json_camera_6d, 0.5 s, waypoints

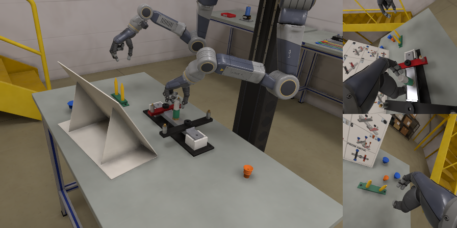R -232 -270 1337, -5 87 50, -94 13 -31, 39, tips 15 19 125, 23 73 126, 6 74 125, -10 41 66, -22 39 60. L 22 -43 1104, -5 86 50, 83 31 -45, 36, tips 15 -21 124, 24 -72 125, 6 -72 125, -10 -41 64, -22 -39 57. Base. Camera 635, 5 -87 -50
{"right": {"position": [-0.232, -0.270, 1.337], "rotation": [0.327, 0.484, -0.812, -0.944, 0.126, -0.305], "gripper": 0.039, "thumb": [0.015, 0.019, 0.125], "index": [0.023, 0.073, 0.126], "middle": [0.006, 0.074, 0.125], "ring": [-0.010, 0.041, 0.066], "little": [-0.022, 0.039, 0.060]}, "left": {"position": [0.022, -0.043, 1.104], "rotation": [0.549, -0.399, 0.734, 0.834, 0.312, -0.454], "gripper": 0.036, "thumb": [0.015, -0.021, 0.124], "index": [0.024, -0.072, 0.125], "middle": [0.006, -0.072, 0.125], "ring": [-0.010, -0.041, 0.064], "little": [-0.022, -0.039, 0.057]}, "base": [0.000, 0.000, 0.000]}

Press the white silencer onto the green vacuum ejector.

{"right": {"position": [-0.232, -0.270, 1.337], "rotation": [0.327, 0.485, -0.811, -0.944, 0.125, -0.305], "gripper": 0.039, "thumb": [0.015, 0.019, 0.124], "index": [0.023, 0.073, 0.126], "middle": [0.006, 0.074, 0.125], "ring": [-0.010, 0.041, 0.065], "little": [-0.021, 0.039, 0.060]}, "left": {"position": [0.023, -0.045, 1.103], "rotation": [0.548, -0.393, 0.738, 0.835, 0.308, -0.456], "gripper": 0.028, "thumb": [0.015, -0.025, 0.124], "index": [0.024, -0.068, 0.125], "middle": [0.006, -0.068, 0.125], "ring": [-0.010, -0.040, 0.066], "little": [-0.021, -0.039, 0.060]}, "base": [0.000, 0.000, 0.000]}
